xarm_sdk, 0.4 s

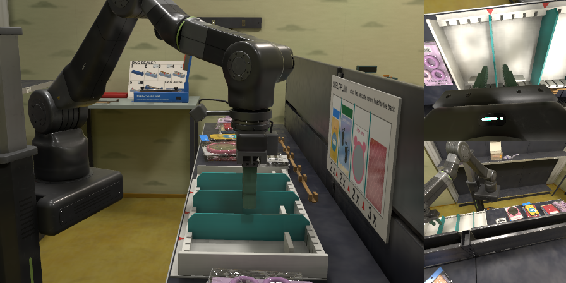R -189 -627 78, 0 0 -100, 93 37 0, 33. Base. Camera -909 -870 342, 90 39 -22, 40 -92 0
arm.set_servo_cartesian([-188.7, -627.4, 78.1, 179.9, 0.1, 111.9])
arm.set_gripper_position(256)
base.move(0.0, 0.0, 0.0)

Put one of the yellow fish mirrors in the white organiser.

arm.set_servo_cartesian([-184.1, -615.6, 111.0, 179.8, 0.0, 111.9])
arm.set_gripper_position(310)
